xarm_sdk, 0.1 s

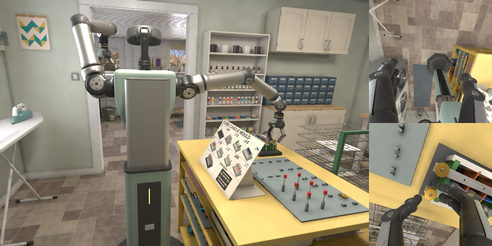R 83 -874 952, 0 1 -100, 89 45 0, 35, tips 0 -27 145, 23 25 146, 0 25 146, -23 101 131. L 508 225 1362, 0 0 -100, 0 -100 0, 126, tips 0 76 145, 23 -74 147, 0 -74 147, -23 -74 147. Base. Camera -1130 69 1432, 93 -24 -26, -24 -97 3
right.set_servo_cartesian([83.1, -874.0, 952.0, 179.7, -0.2, 116.5])
right.set_gripper_position(234)
right.move_thumb(0.0, -27.1, 144.5)
right.move_index(23.0, 24.5, 146.3)
right.move_middle(0.0, 25.3, 146.1)
right.move_ring(-23.0, 101.2, 130.5)
left.set_servo_cartesian([507.6, 224.6, 1361.7, -179.9, 0.0, -0.1])
left.set_gripper_position(850)
left.move_thumb(0.0, 75.7, 144.9)
left.move_index(23.0, -74.1, 146.5)
left.move_middle(0.0, -74.1, 146.5)
left.move_ring(-23.0, -74.1, 146.5)
base.move(0.0, 0.0, 0.0)

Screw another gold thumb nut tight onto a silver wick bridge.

right.set_servo_cartesian([86.1, -872.5, 951.6, 179.7, 0.3, 144.6])
right.set_gripper_position(233)
right.move_thumb(0.0, -26.9, 144.5)
right.move_index(23.0, 24.6, 146.2)
right.move_middle(0.0, 25.1, 146.2)
right.move_ring(-23.0, 103.3, 128.4)
left.set_servo_cartesian([507.9, 224.7, 1361.6, -179.9, 0.0, 0.0])
base.move(-0.1, 0.0, 0.0)
